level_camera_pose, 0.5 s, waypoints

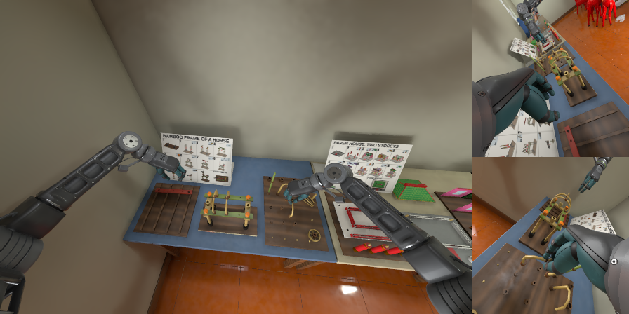R 247 645 300, 0 100 0, -100 0 9, 6, tips 15 34 125, 24 54 126, 7 55 126, -10 41 58. L -267 574 368, 0 100 0, -100 0 0, 36, tips 15 -21 125, 24 -72 125, 6 -72 125, -10 -40 66. Base. Camera 856, 0 76 65, 100 0 0
R562661325500600500400500509006t500500500i500500500m500500500r500500500 L433644342500600500400500500036t500500500i500500500m500500500r500500500 B500500500

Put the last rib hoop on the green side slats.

R517638323500600499400500509000t501509498i499496499m500496498 L433643342499600500400499500036r500500499
